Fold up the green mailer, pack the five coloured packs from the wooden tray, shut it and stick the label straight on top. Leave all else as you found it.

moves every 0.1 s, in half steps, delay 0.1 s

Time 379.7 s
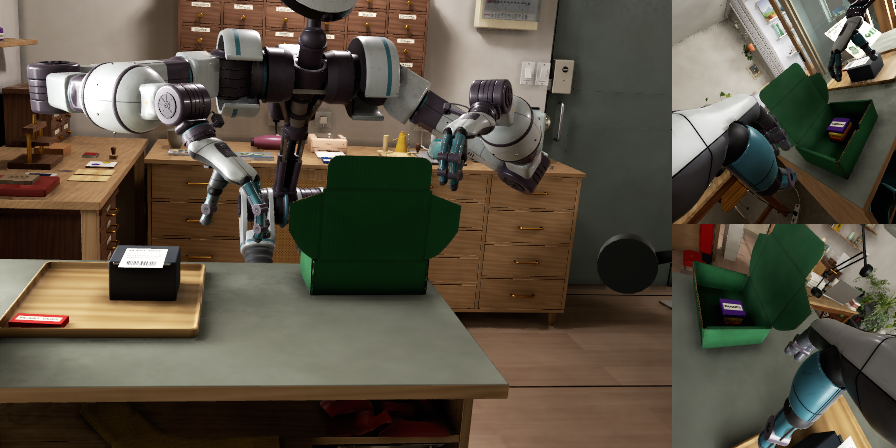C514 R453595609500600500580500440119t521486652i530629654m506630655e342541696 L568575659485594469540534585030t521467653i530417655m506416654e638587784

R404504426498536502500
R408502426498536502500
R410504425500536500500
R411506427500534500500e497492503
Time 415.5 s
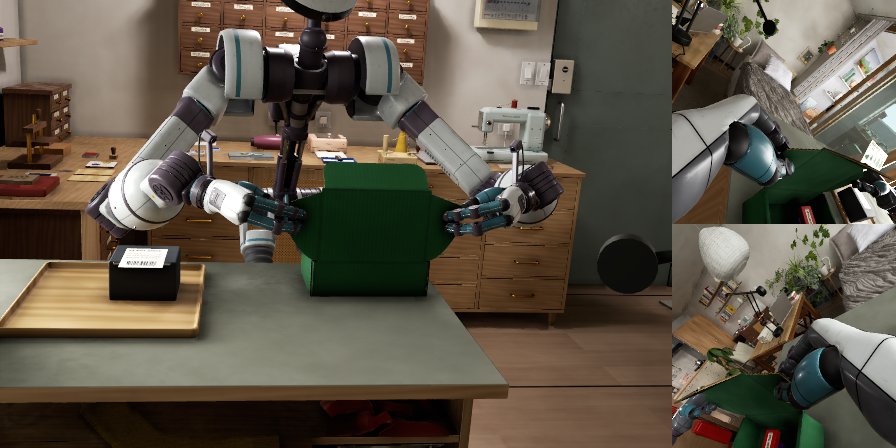C514 R488586599595526518517506402002t521547653i530568655m506570654e374613706 L563586612404526486483494598000t522453653i530434654m506433654e615605755

Rt501514495i499488496m500495498
hold
hold
hold
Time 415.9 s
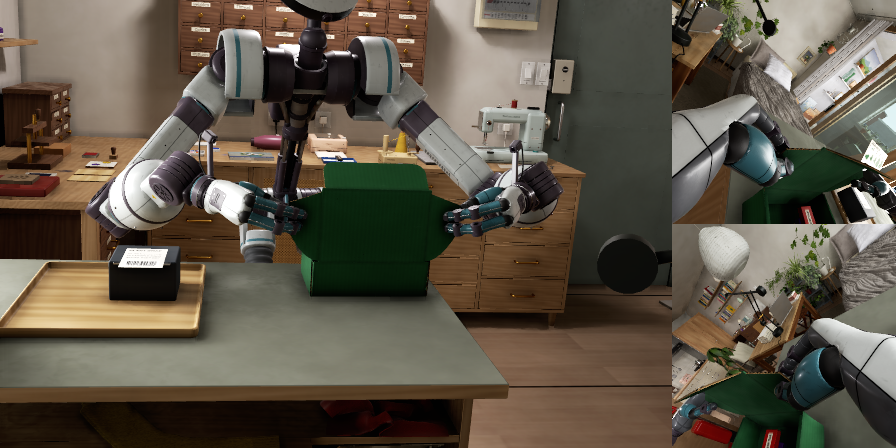C514 R488586599595526518517506402000t521548653i529566655m506568653e374613706 L563586612404526485483494598000t522452653i529434654m506434654e615605755

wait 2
R500500500500502500500 L500500500500496500500
R499500504500516502500 L499502504500484498500
R500500510498530502500 L498502511502470498500
R500500518498538502500 L496500519502462498500
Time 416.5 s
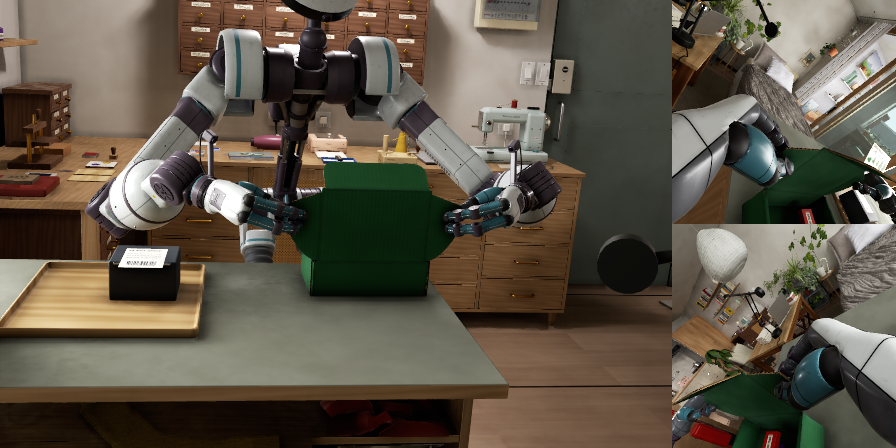C514 R488586599596526512510507401000t521548653i529566655m506568654e372614709 L563586612406526479476494597000t522452653i529434654m506433654e618605760

R503498522498538502500 L492500522502460498500
R505498522498538502500 L490500521500462498500
R507500521498540502500 L487500517500462498500
R507500523500540502500 L483498518500462498500
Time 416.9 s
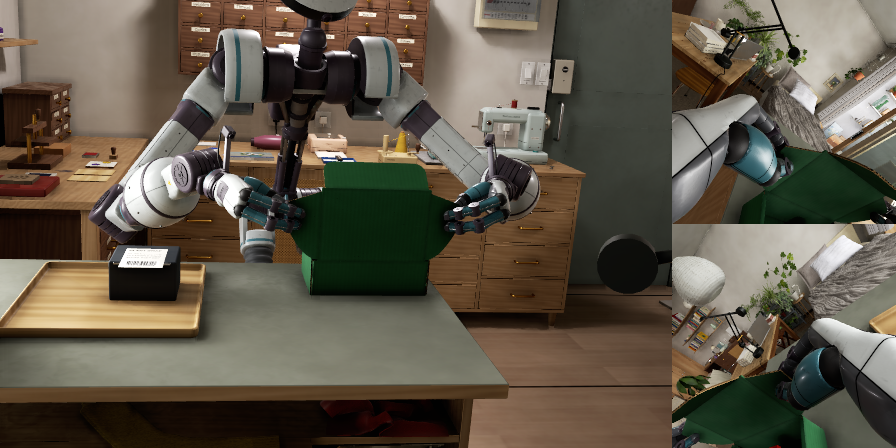C514 R488586602595528486483506402000t521549652i529566655m505569654e378624718 L563586615416528454451494587000t521452653i529434654m506433655e619609770

R509500525500540502500 L481498518500460498500
R514498526498538502500 L477498517500462498500t501489496m501508497
R516498525498536502500e598552538 L475498516500464498500e411572497
R520498524500532502500e591542532 L472500514500468500500e417560493
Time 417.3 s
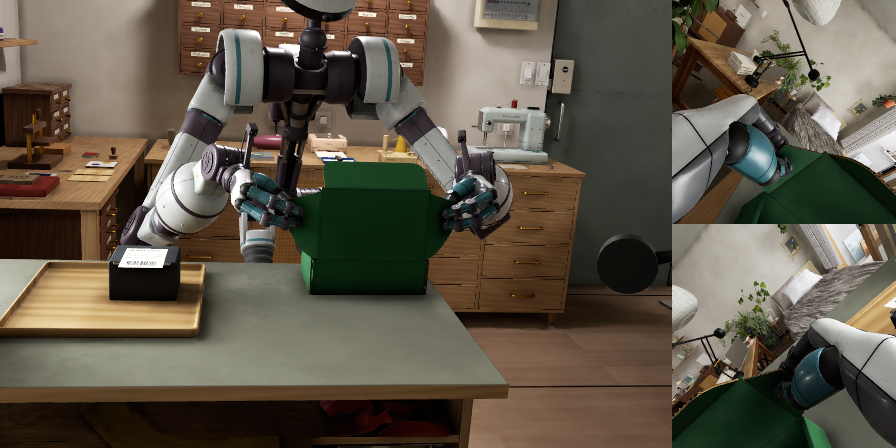C514 R488585606587529461457505410000t521549652i529567655m505569654e396637727 L561585618431529434430496571000t521451652i529433654m506432655e604624772

R521496522500528502500 L470500515500472500500
R525500521500522502500 L470500511500476500500
R527500519498520500500 L471500508502480500500
R526502515500516500500t502511497i500488495 L470500504502484500500
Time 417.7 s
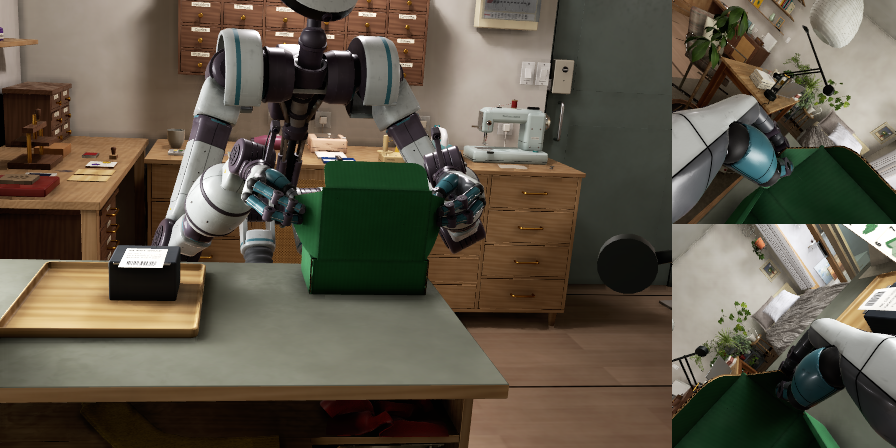C514 R490585610578530445441505419000t521549652i529567655m506568653e412643732 L557585621445530422417496556000t521452652i529433654m506434654e590632770

R527502513500512502500 L472500504500488500500
R527500511 L471500500t501487496m500504498
R522502508 L475502497
R515502505 L481500496
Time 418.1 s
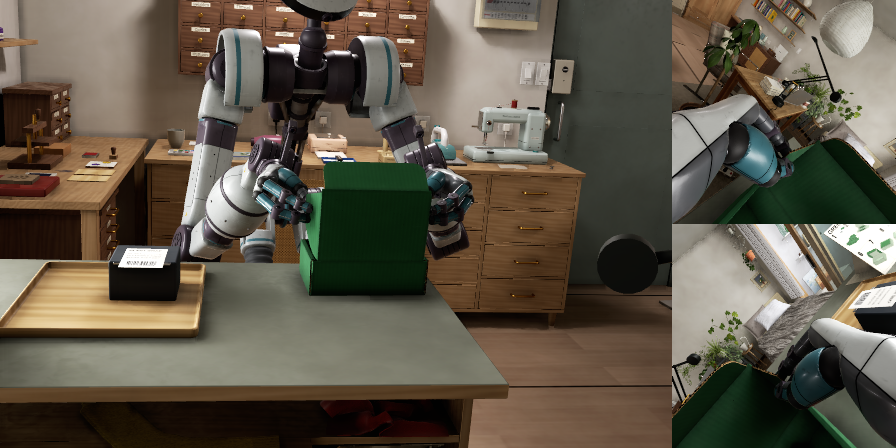C514 R494585612573531439435504424000t522547653i530569655m506567653e419645734 L553585621452530418413496550000t522454653i529433654m506434654e583636769

L485502497
R513502501
hold
Rt500510496i500489496m500499499 L489502496t500490497i500507498m500504499
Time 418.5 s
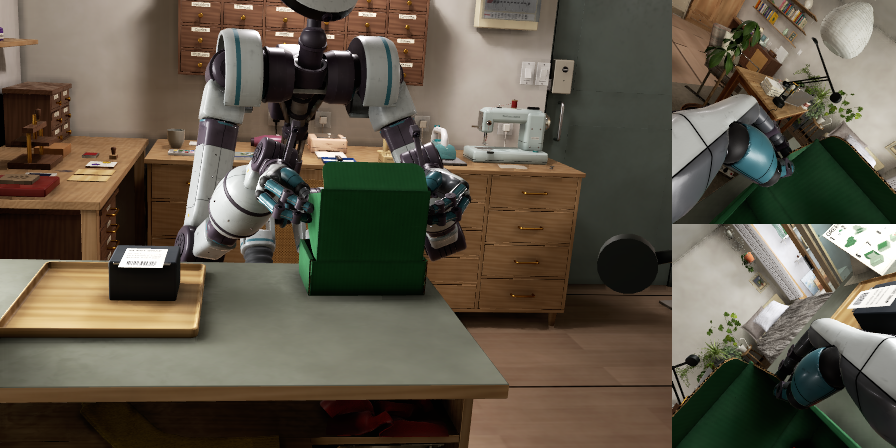C514 R494585612572531438434504425001t522547653i530570656m506568653e420645734 L553585621452530417413497549000t522453653i529432654m506433654e582636769

R505502497500492500500t500503499i500496499m500499500 L495502497500508500500t500497499i500503499m500501499
R497502495500488498500t500499500i500501500m500501500 L503502495500512500500t500501500i500499500m500499500
R488502492500482498500e439486484 L514502497500518502500
R479500490500478500500t500499500i500501500m500502500e418478481 L522500499500522502500t500501500i500499500m500499500
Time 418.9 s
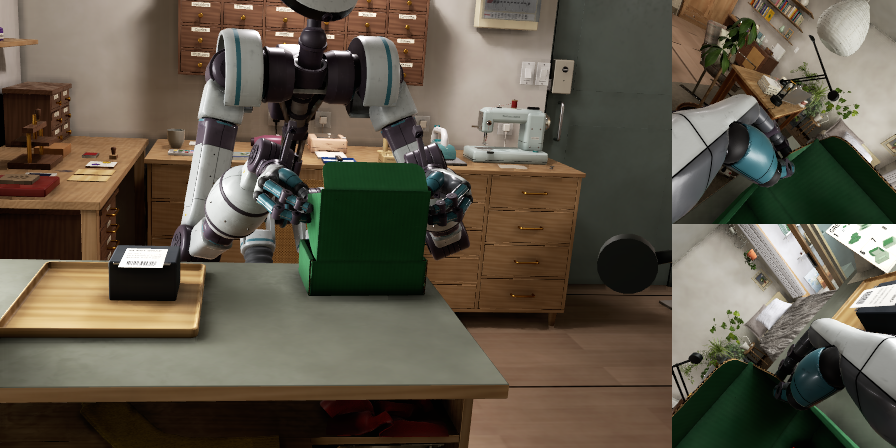C514 R493585611576530443439504421004t523546654i530571656m506568653e415644733 L554585621447530420416496554003t522455653i529430655m506433654e587634770

R465496489500470500500i500501500 L535498503500530502500i500499500m500498500
R455492491502464498500t500497500i500503500m500503500 L546494506500536502500t500503500i500497500m500497500
R441490494502460498500t499494500i500507499m500507500 L560490514500540502500t500506500i500493500m500491500e640404542
R438486497502458498500t499491500i500509499m500510501 L563486517500540502500t499510500i500490500m500489500e640388542
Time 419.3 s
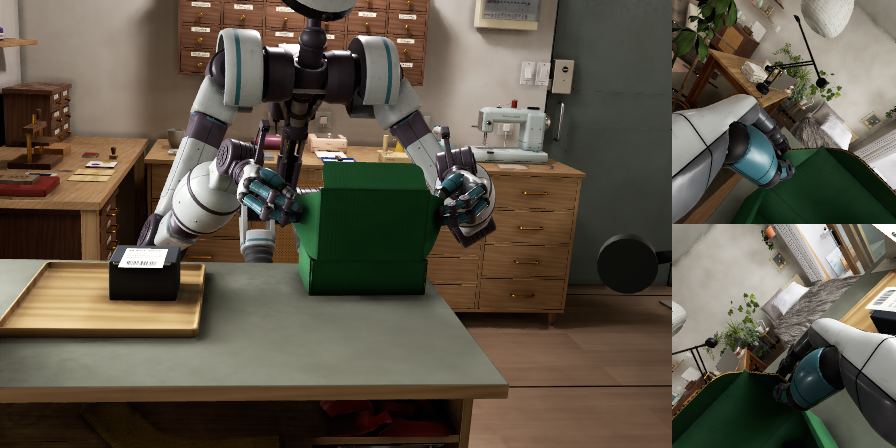C514 R486584610587530462458505409009t522543653i530574655m506572653e390635729 L561584623430530435431496572009t522457653i529427655m506429654e609621776

R453492492500460498500t499491500i500509499m500511501 L551492508501538504500t499509500i501491500m500489500
R474502483500464498500m500507501 L531502493501536504500i501494500
R487510478502464498500i500502500m500503500 L521510485501536504500
R489510476502464498500 L521510483500536502500
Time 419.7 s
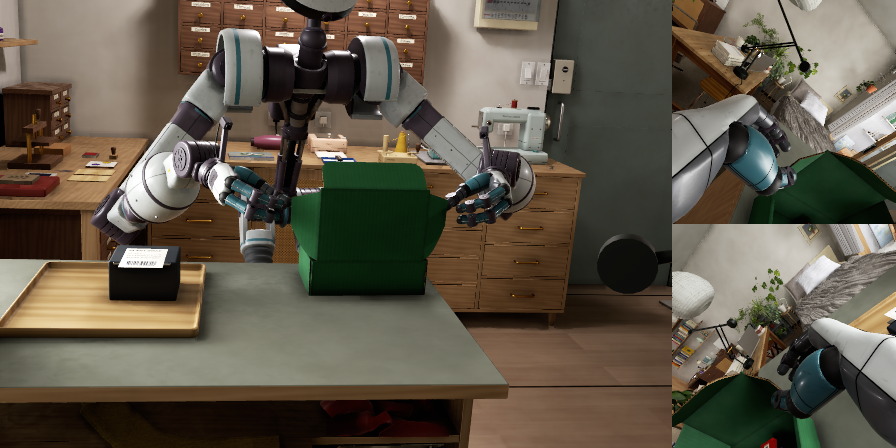C514 R480584609595529486484506401027t521535653i530582654m505582654e367620723 L568584624415528455451494587027t521466653i530418655m506418654e627602778

R487508476501466496500t500499500 L519508484498534502500
R487508478501466496500 L515508484498534502500
R490508480502466498500 L513508485498534502500
R493506475500468498500 L514506481500532502500e475504442
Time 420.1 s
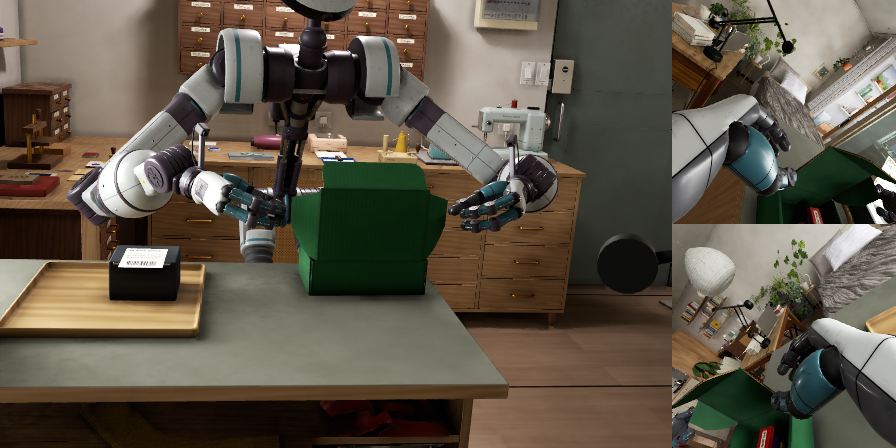C514 R478585606596526509508507401028t521534653i530582655m505582654e359607715 L571585621407526476474494596028t521466653i530418655m506418654e627599770

R505506456500478498500e533492454 L509506457500522502500e473498430
R518506439 L507502437
R516504452 L502502451
L500502480
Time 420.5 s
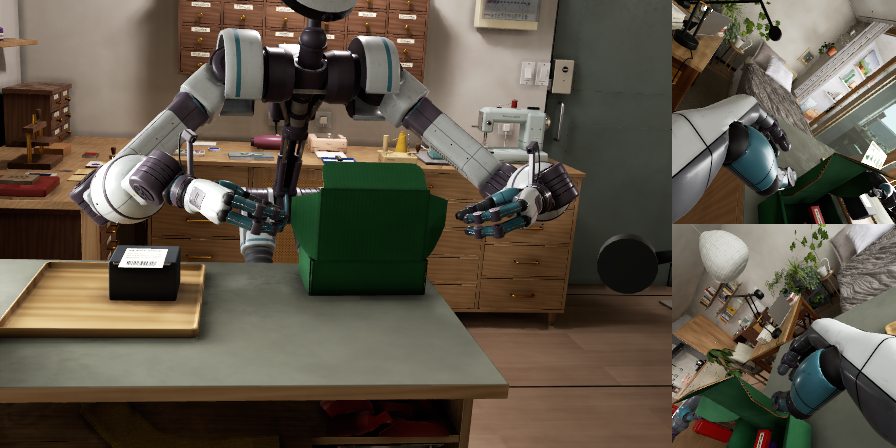C514 R480586596595525519518507402028t521534653i530582655m505582654e366607706 L572586612404525486484494598028t521466653i530418655m506418654e621599757

L498498500
hold
hold
hold
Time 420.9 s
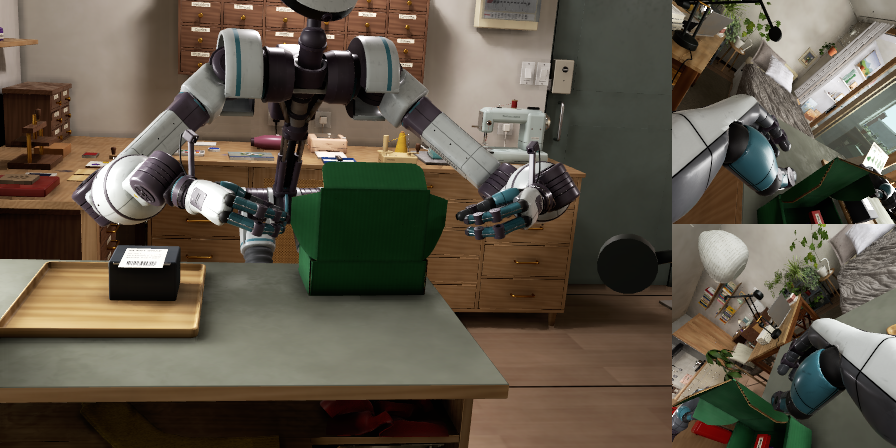C514 R479586597595526519518506402028t521534653i530582655m505582654e366606706 L572586612404526485483494598028t521466653i530418655m506418654e621599757

L501504496
R500502498 L502502498
R500500498 L502500500
hold
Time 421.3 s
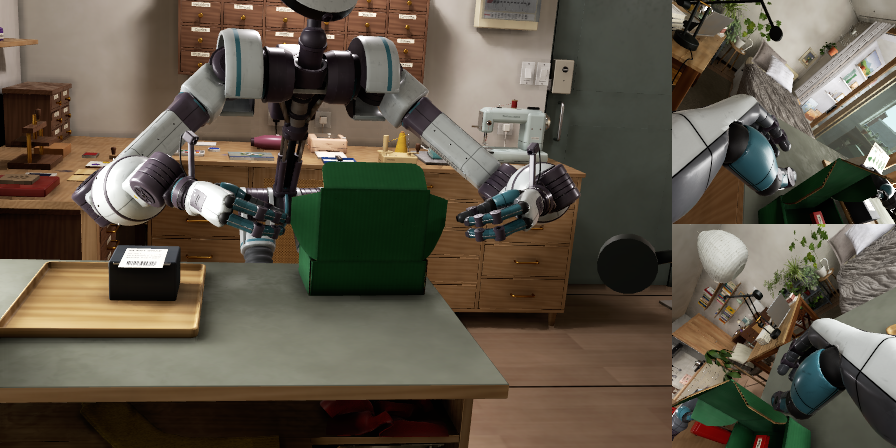C514 R479586596595526518517506402028t521534653i530582655m505582654e367607706 L572586612404526485483494598028t521466653i530418655m506418654e621599757

hold
hold
R517502504500498500500 L477500507500498500500
R535500511500496500500 L454498514
R547494521500490500500 L442494515500504500500
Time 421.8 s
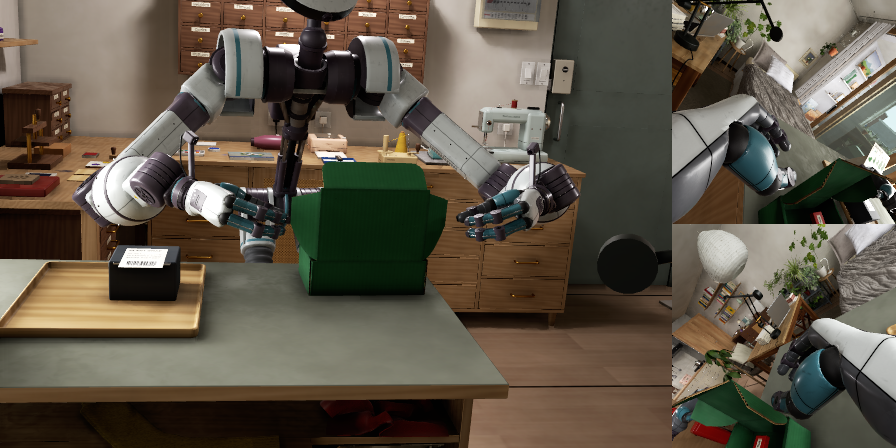C514 R482586596595526519518506402028t521534653i530582655m505582654e368607705 L570587612405526484482494598028t521466653i530418655m506418654e621600758

R548488524500484500500 L444490508498514500500
R548490522500480500500 L446492504498520500500
R545496517500480498500 L447498501500520502500
R542502515500478498500 L454498498500522502500
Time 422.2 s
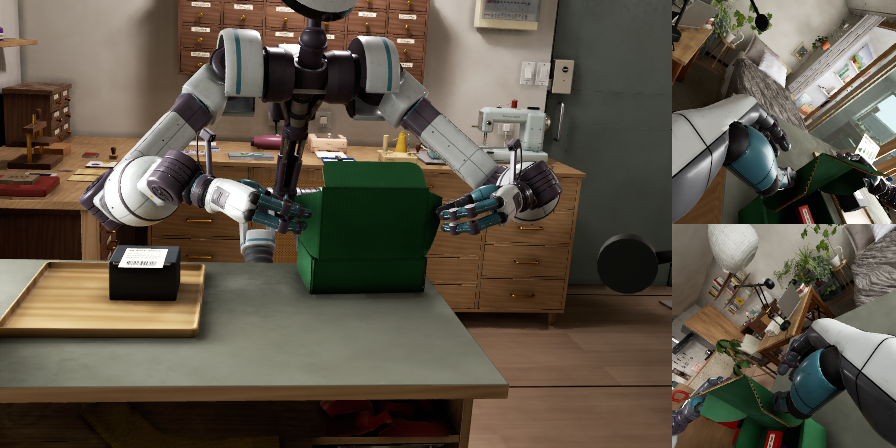C514 R491584601592526530529506405028t521534653i530582655m505582654e375608701 L558585615404525493492495600028t521466653i530418655m506418654e618601754

R539500512500476498500 L462498494500524502500
R534500505500478500500 L469498490500522502500
R528502498502480500500 L476502491500518500500
R516500499 L487502495500512500500
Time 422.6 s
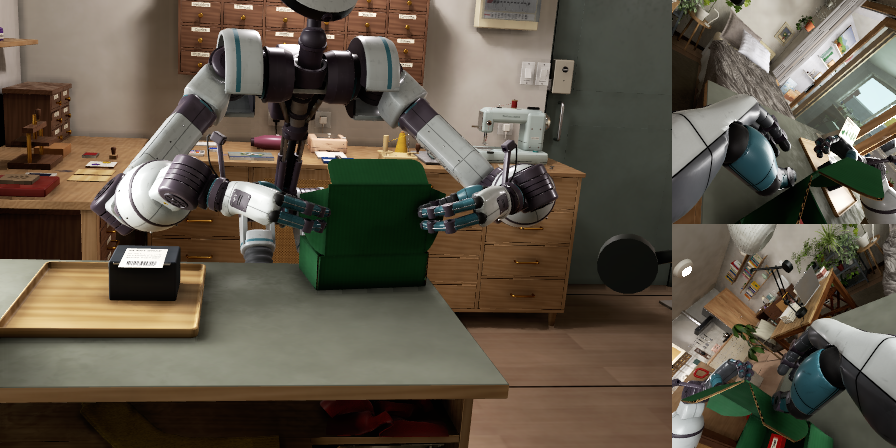C514 R499585604586525544544506410028t521534653i530582655m505582654e383608695 L551585614403524508507494600028t521466653i530418655m506418654e612600745

R506498499500496500500 L495500497
hold
hold
hold
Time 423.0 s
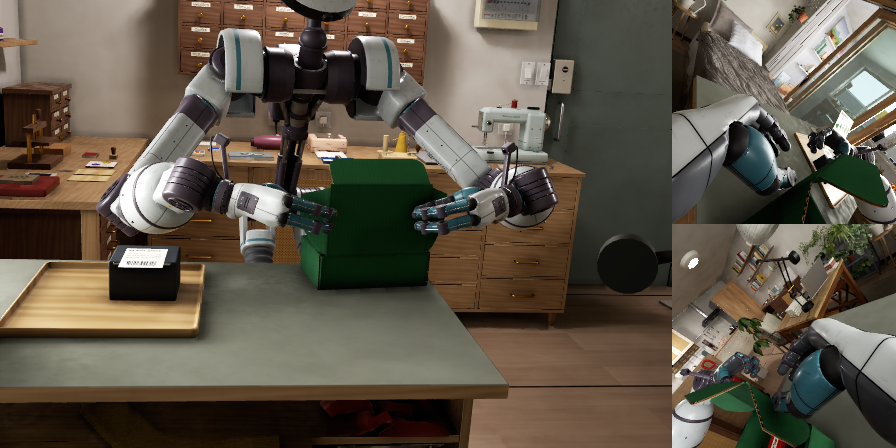C514 R500585604585524547547506412028t521534653i530582655m505582654e385608694 L549585614404524512511494599028t521466653i530418655m506418654e611600743

hold
R500500502 L500500502e507494503
R501498504 L500498502
L500496502
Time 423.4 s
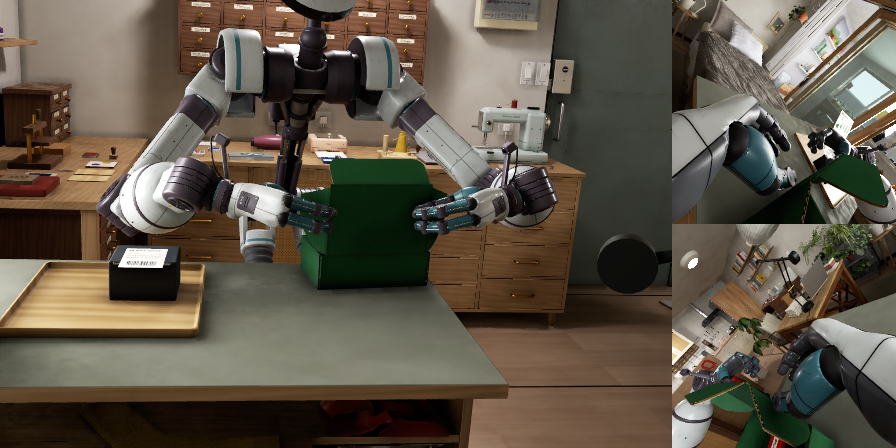C514 R500585604585524547547506412028t521534653i530582655m505582654e384608695 L549585614404524512511494599028t521466653i530418655m506418654e612599744

hold
Rt500499500
hold
R491500498500502500500t500495500i500503500m500503500 L511500504500498500500t500503500i500497500m500497500
R476498493500508500500t500493499i500505500m500505500 L529500510500492500500t500505500i500495500m500495500
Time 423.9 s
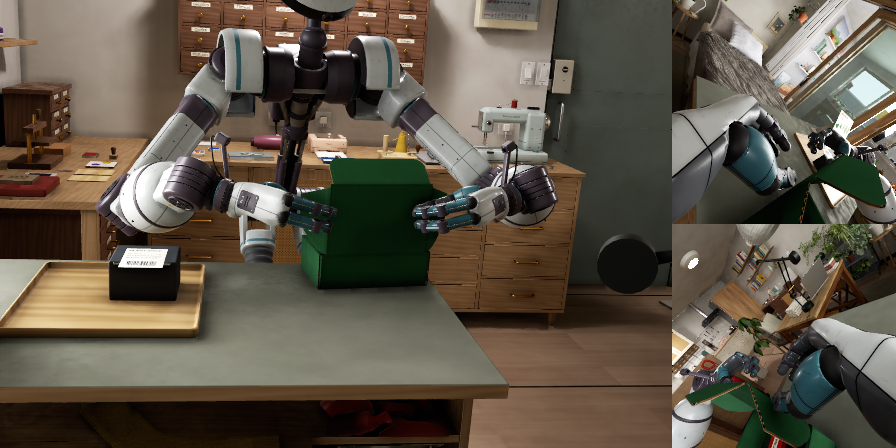C514 R500584604585524547547506412028t521534653i530582655m505583654e384608695 L550584614404524512511494599028t521466653i530418655m506418654e612599744

R452498488498516500500t500495500 L552498515500486498500
R433496484498524500500t500498500 L568496522500482498500
R424496488498530502500 L580496528500478500500
R428498499498532502500t500501500e419488550 L582498529500476500500
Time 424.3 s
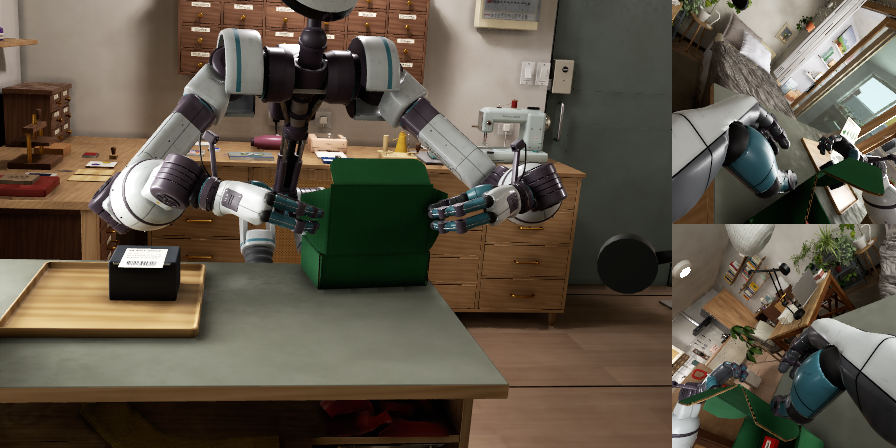C514 R490584601590525535535506407039t521528653i530587655m505587654e374607701 L561584617403525502500494600037t521471653i530413655m506413654e619599755

R440496517498534502500 L580498532500474498500e545492574
R454496532500534502500 L575496537500472498500e547488584
R467492546500534500500 L559496547500470500500e547484596
R475492556498534500500 L535500556500466500500
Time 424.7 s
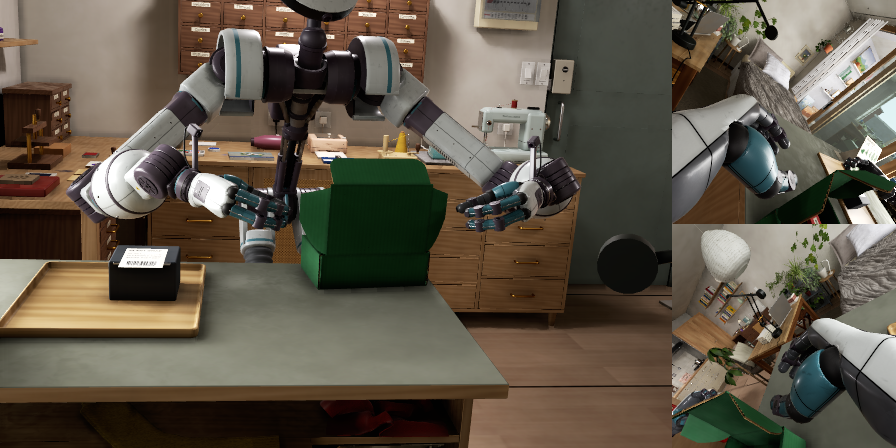C514 R478583604595527512511506401038t521529653i530587655m505587654e356603714 L577584623405526483481495598038t521471653i530413655m506413654e629597772

R489492562498530500500 L511498563500464498500
R503494563498528500500 L498498566500464498500
R511496549500522500500 L489498562500468498500e536460590
R511498532500516500500 L481498553500472500500e511494569
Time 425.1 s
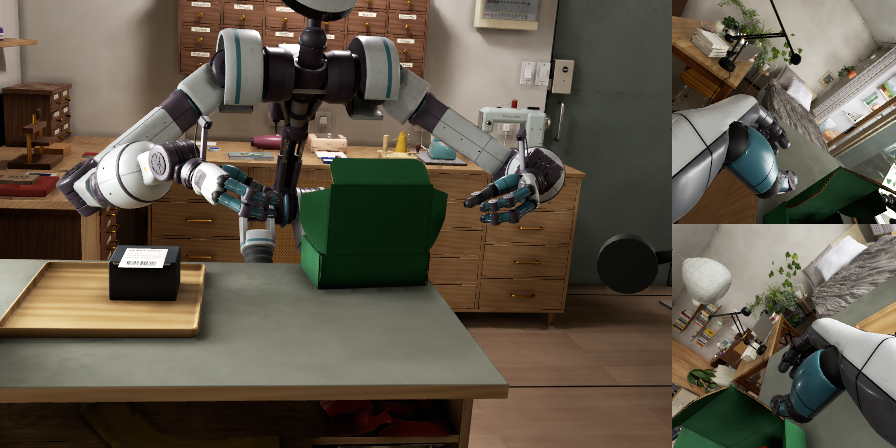C514 R476582615596527491490504401038t521529653i530587655m505587654e354610726 L580583635413527459456495590038t521471653i530413655m506413654e638589793

R510498518500510502500 L479496543500474500500e484536550
R506500509 L473496535500474500500
L467496529500474500500
L470496523500478500500
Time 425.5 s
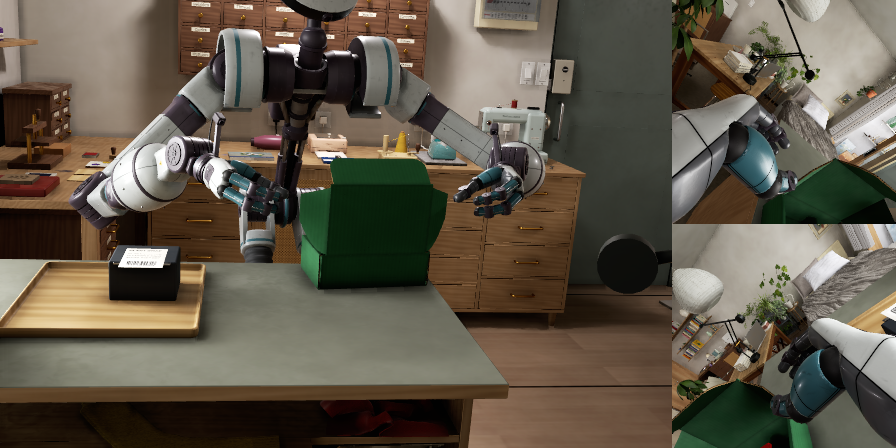C514 R478581619595528485483504401038t521529653i530587655m505587654e357614728 L576582643422528443440496580038t521471653i530413655m506413654e632600802

L479496515500484500500
L491498506500492500500
L498500500
hold
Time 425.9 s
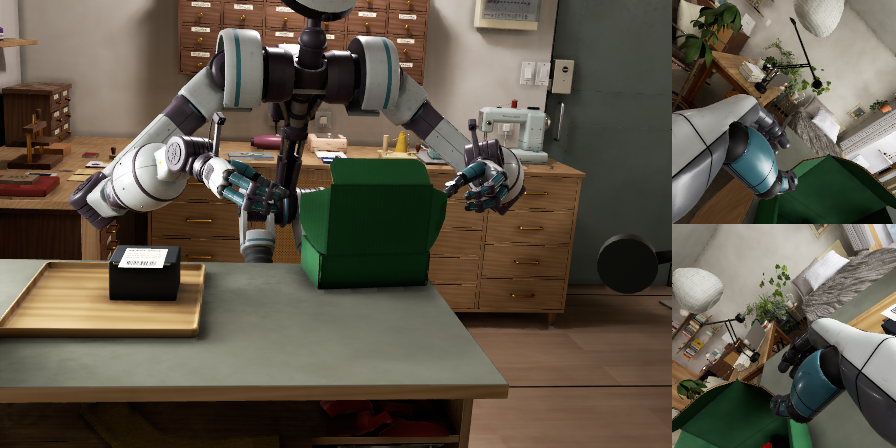C514 R478581619595528485484504401038t521529653i530587655m505587654e357614728 L572581646428527436433496574038t521471653i530413655m506413654e627608802

L500502500500500500500
hold
L500500500
hold
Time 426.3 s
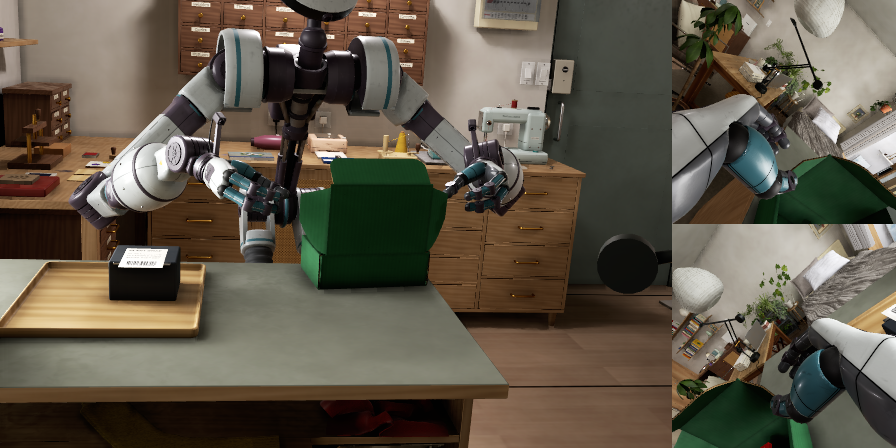C514 R478581619595528485484504401038t521529653i530587655m505587654e357614728 L572581646428527436433496574038t521471653i530413655m506413654e626608802

R506502499 L497502495
R518504496 L488506484502500500500
R531508493502502500500 L478510474
R543510491 L471510467502500502500
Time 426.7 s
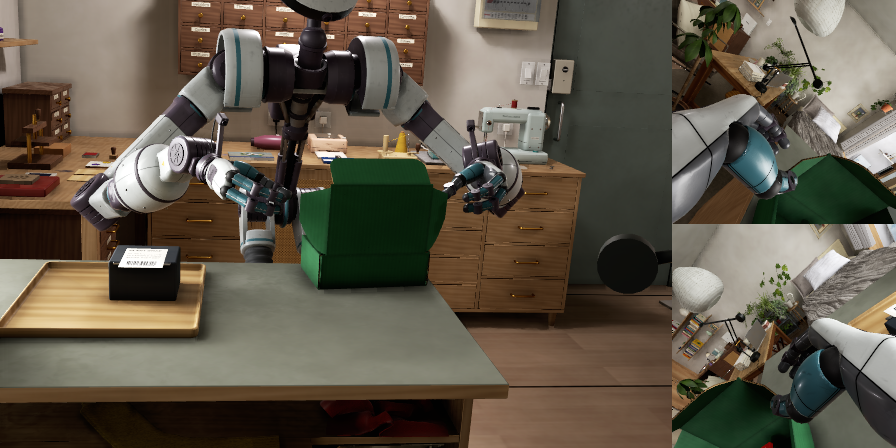C514 R481582618595528485483504402038t521529653i530587655m505587654e360616726 L570582643428528436433496574038t521471653i530413655m506413654e625610799

R545512492504502501500 L469512468
R543510493 L469510472502498502500e477520462
R538508494500502500500 L475506477e479518468
R532506495 L478506482e478518474
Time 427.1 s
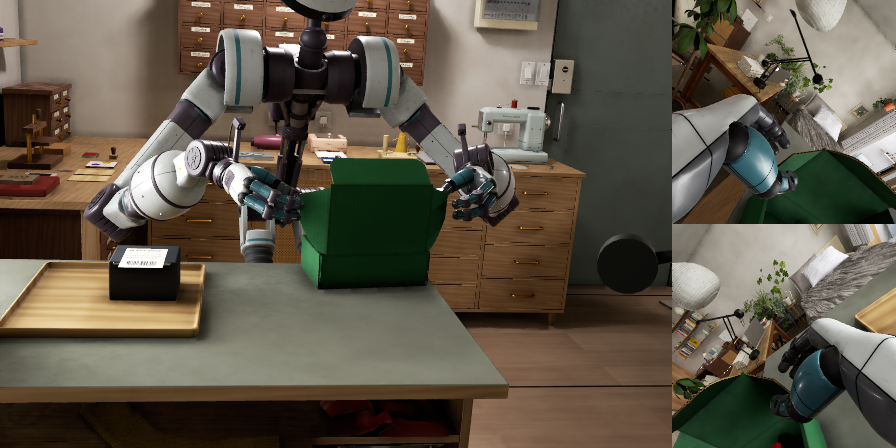C514 R490584616595529485482506402038t521529653i530587655m505587654e370621723 L564584637428528436432494573038t521471653i530413655m506413654e620615791

R524506497500502500500 L483506485500498498500e482516481
Le490508490
hold
hold
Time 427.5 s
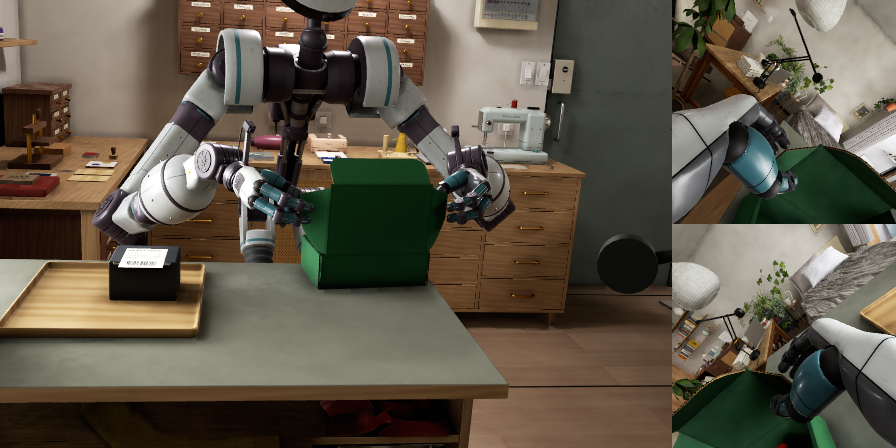C514 R493585616594529484481506402038t521529653i530587655m505587654e373623722 L562585635429529436432495573038t521471653i530413655m506413654e617617788

R500500502
hold
Rt500502500i500497500m500498500 Lt500496500i500503500m500502500
Rt500505500i500495500m500495500 Lt500494500i500505500m500505500
Ri500495500 Lt500494500i500505500
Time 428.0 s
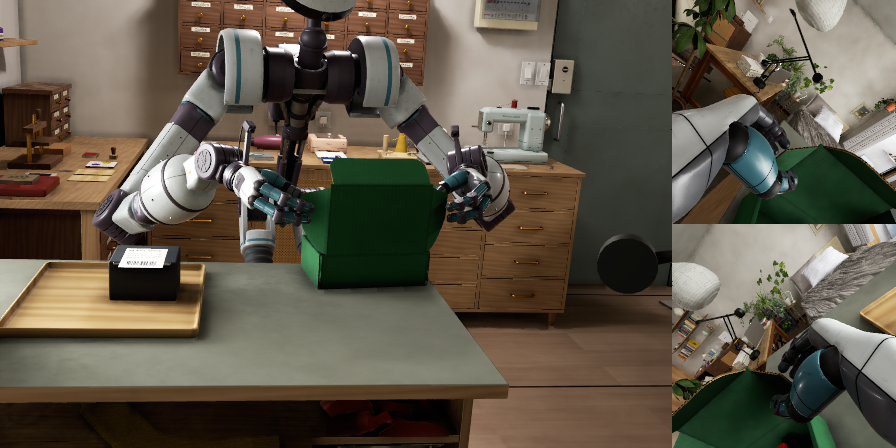C514 R493585616594529484481506402036t521530653i530586655m505587654e373623722 L562585635429529436432495573035t521470653i530414655m506414654e617617788

Rt500504500i500495500m500495500 Lt500495500i500505500m500505500
Rt500504500i500495500m500495500 Lt500496500i500505500m500505500
Ri500495500m500495500 Lt500496500i500505500m500505500
Rt500503500i500495500m500495500 Lt500496500i500505500m500505500
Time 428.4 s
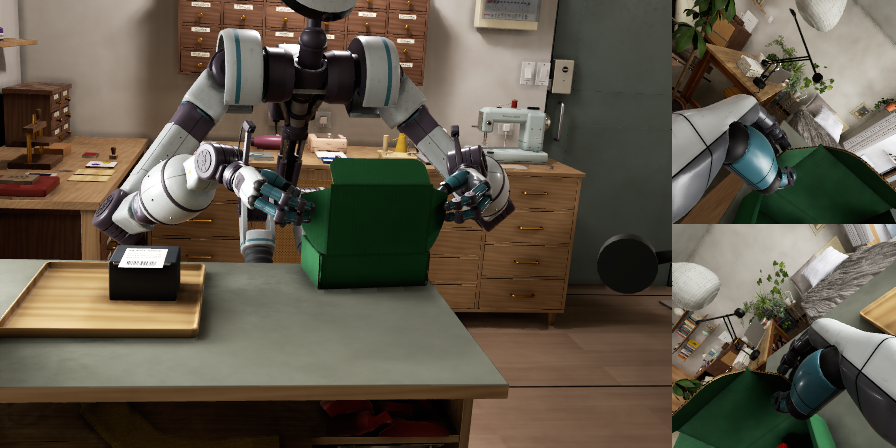C514 R493585616594529484481506402024t521535653i530579655m505580654e373623722 L562585635429529436432495573022t521463653i530421655m506420654e617617788

Rt500504500i500495500m500495500 Lt500496500i500505500m500505500
Rt500504500i500495500m500495500 Lt500496500i500505500m500505500
Rt500504500i500494500m500495500 Lt500496500i500506500m500505500
Rt500504500i500494500m500495500 Lt500496500i500506500m500505500
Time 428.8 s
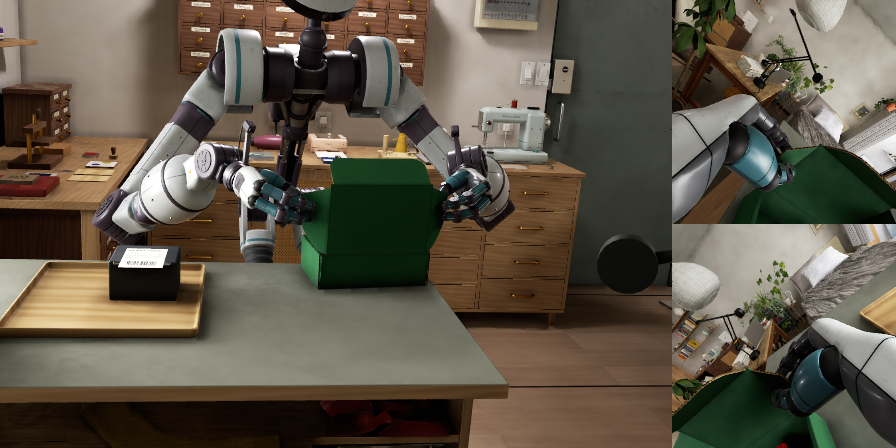C514 R493585616594529484481506402014t522539653i530573655m505574654e373623722 L562585635429529436432495573011t521459653i530427655m506426654e617617788

Rt500504500i500494500m500495500 Lt500496500i500506500m500505500
Rt500504500i500494500m500495500 Lt500495500i500506500m500505500
Rt500504500i500499499m500495500 Lt500495500i500501500m500505500
Rt500504500m500496500 Lt500499500i500503499m500501500
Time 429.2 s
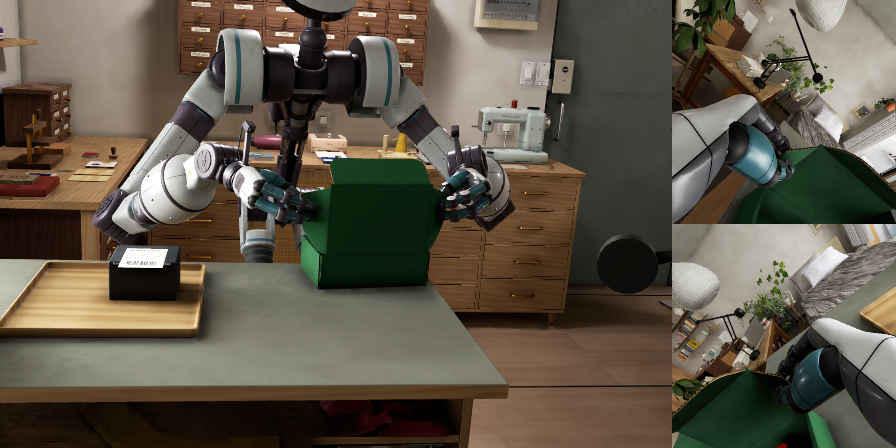C514 R493585616594529484481506402003t522544653i530567655m505568654e373623722 L562585635429529436432495573001t522454654i530433656m506432655e617617789

Rt500502500i500496499m501500500 Lt500494498i500506498m500501499
Rt500507498i500491498m501499499 Lt501488496i499510496m500502498
Rt501512496i499488497m501497498 Lt501485494i499512495m500504497
Rt501515495i499489496m500496498
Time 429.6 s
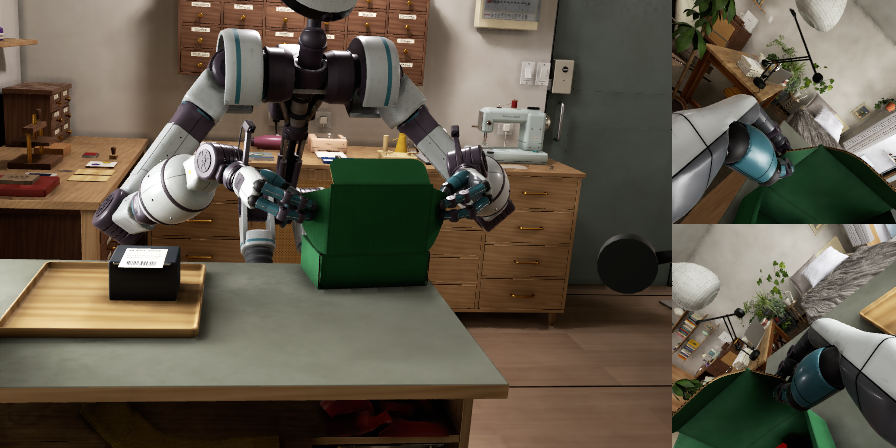C514 R493585616594529484481506402000t522545653i530565655m506566654e373623722 L562585635429529436432495573000t521453653i530434655m506433654e617617789

Rt501515495i499488496m500495498 Lt502485495i500512496m500505498
hold
Lm501504499
Rt502515495
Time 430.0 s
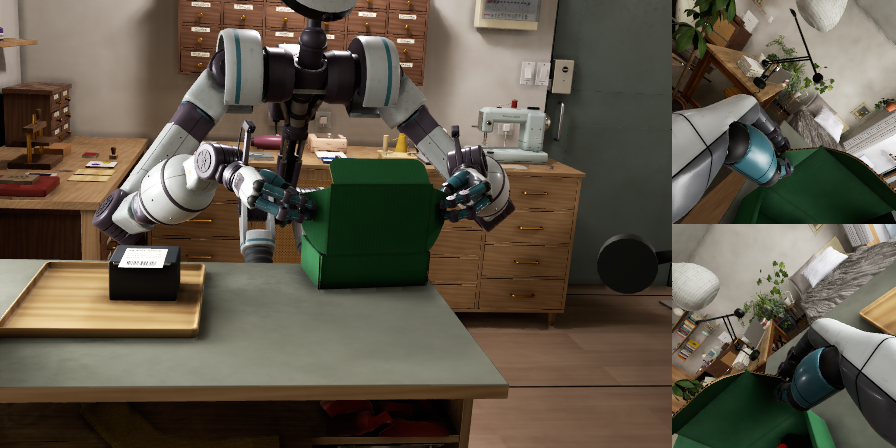C514 R493585616594529484481506402000t521546653i530565655m506565654e373623722 L562585635429529436432495573000t521453653i530434655m506434654e617617789

hold
R502500500500502500500 L497500497
R502500500500506500500 L494500493500498500500
R502500498500510502500 L491500488500494500500
R505500495498516502500 L488498480500490500500
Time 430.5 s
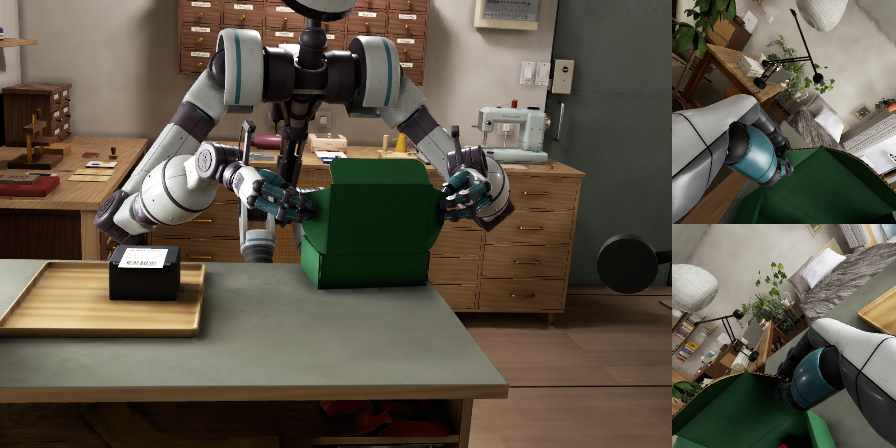C514 R492585615594528481478506403000t522546653i530565655m506565654e376625723 L562585635430529435431494572000t522453653i530434655m506434654e615618787

R507502492498520502500e549532510 L484498475500488500500
R509502492500522500500 L483498471500488498500
R508502490500524500500 L482498471500488498500
R510500488500524502500 L479498470500486498500
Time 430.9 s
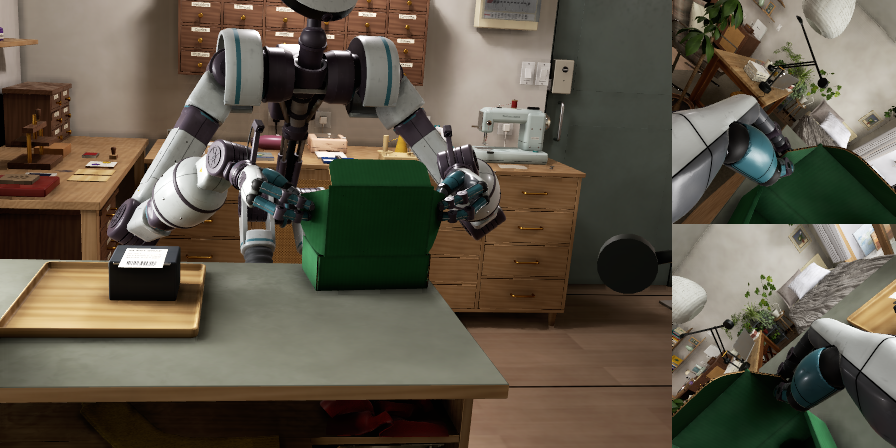C514 R492585613590529468465506407000t522546653i530565655m506565654e387632725 L560585630436529429425495566000t522453653i531434655m506434654e607624781

R512500487498524502500i499488495m500498499 L477498468500486498500
R514500487498524502500 L474500467500486498500
R514502489500524502500 L475500469500488498500
R516502488500522502500 L475502471500488500500e457516460
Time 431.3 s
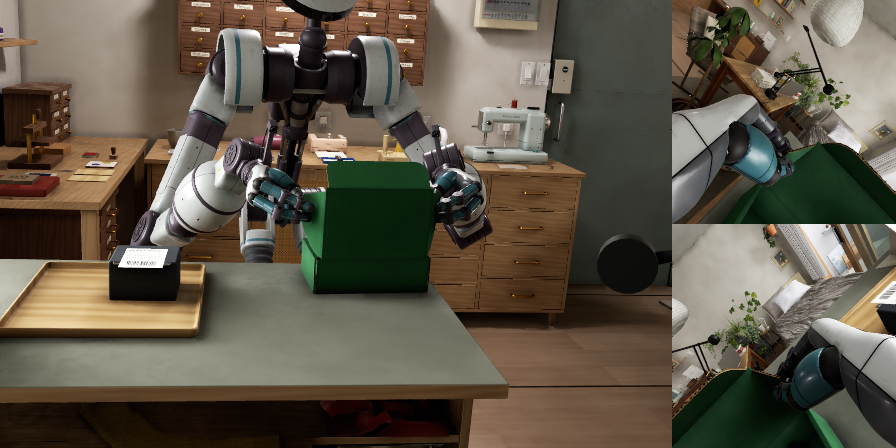C514 R493584610583530453449505414000t522546653i529566655m506564654e401638727 L557585623444530423419496558000t522453653i531433655m506434654e596630773

R516502488500520500500 L480500472500488500500e461512463
R516502488498516502500 L480502476500492498500e467510470
R514502491500510502500 L482502481500496498500
R511502496500504500500
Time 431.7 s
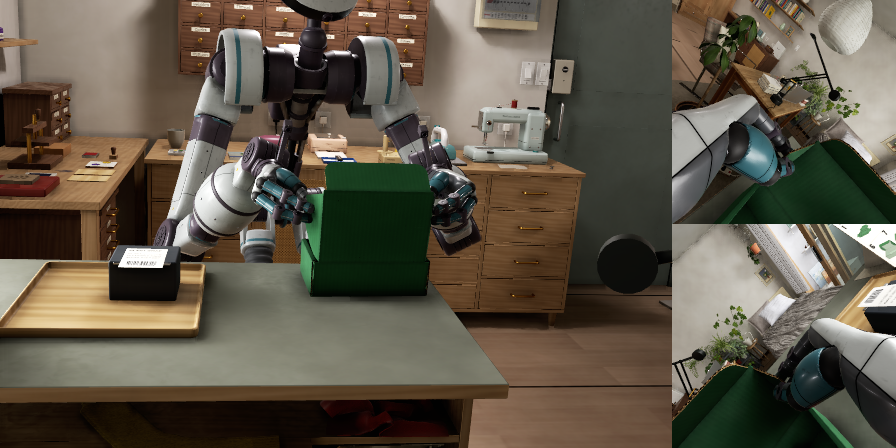C514 R494584607575531442438504422000t522546653i529567655m506565654e411641727 L555585619450530419414496551000t523453653i531432656m506434654e590632767

R510504500 L489502494
Li499514495m500502500
Rt500515495i500485494
Rt500512496i500488495m500498499 Lt500488496i499512496
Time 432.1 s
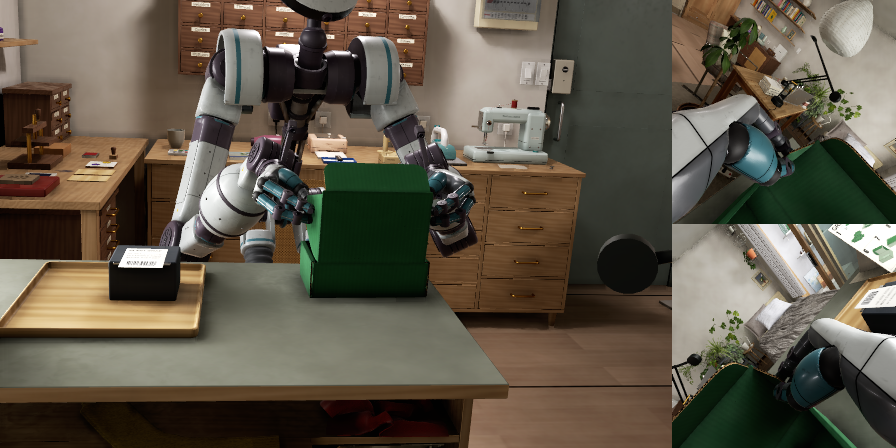C514 R494584607574530440436504423000t522546653i530567656m506565654e412641727 L554585618451530418414496550000t523453653i531432656m506434654e589632767

R509502504502496502500t500504499i500495499m500499500 L488500503502502502500t500495498i499505498m500501499
R508498510504496501500t500499500i499500500m500501500e490494492 L486498509504502501500t500501500i500500499m500500499
R513498514504494501500i499500500 L480498510504504501500i500499500m500499500
R517498515502492500500i499500499m500501499 L477500509502506500500
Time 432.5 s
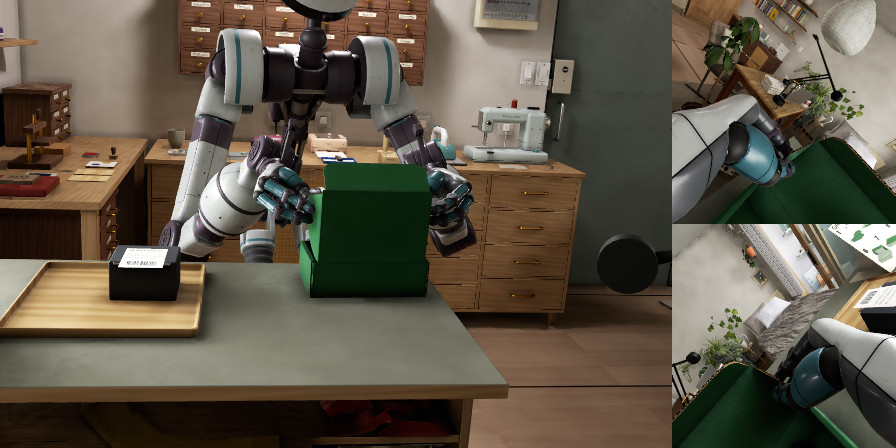C514 R495584609575532442437506423005t523543654i529570656m506567655e411641727 L553584620451532419414495550004t523455654i530429656m506432654e589632767

R521500514t500500499i500499499m500500499 L475500507500508500500t500500499i500501500m500500499
R524500515500494500500t500500499i500500499m500500499 L475500505500508502500t500501499i500501499m500500498
R526500515500492500500t499497499i500504499m500505499 L470500504500508502500t499503499i500495499m500497498
R526500515500492500500t499495499i500511499m501508499 L468500505500508500500t499506499i500493497m500493498
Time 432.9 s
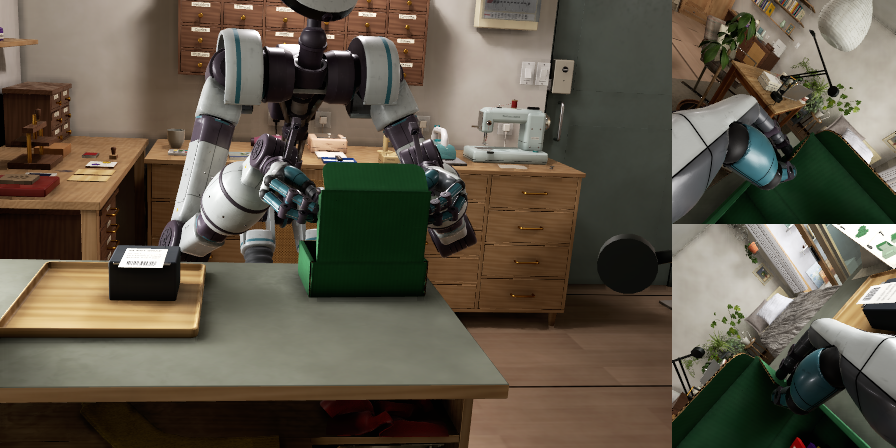C514 R498584612576532444439506421017t523538654i529578657m506573655e412641727 L549584621448532420415494553016t523461654i531422657m506427655e588632767

R525502513500492500500t498492498i501511497m501512498 L470500502500508500500t498509499i499492496m500489499
R524502509502492500500t499489499i501508495m500513500 L475500499500508502500t498513498i499494495m500486499
R521502504t499490500i501506495m500510500 L481500496t499510500i499494496m500489501
R517500503t500495501 L485500495t500504501m500495501
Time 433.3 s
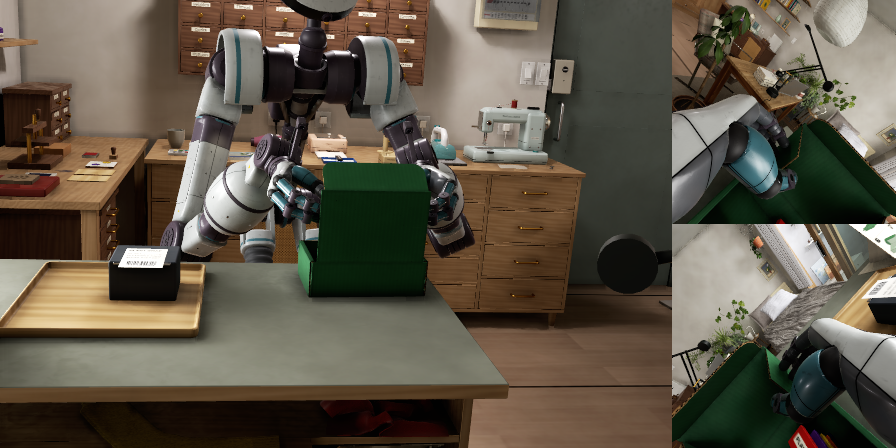C514 R502584614578532447442506419042t521527653i530593653m506587654e414641727 L544584622445531422417494556042t521473652i530408652m506413653e587633766

Rt500500501i500499499m500502501 Le505494495
R506500501i500496500 Li500503501
Ri500493501 Lt500499500i500505501
Ri500493501 Li500506502
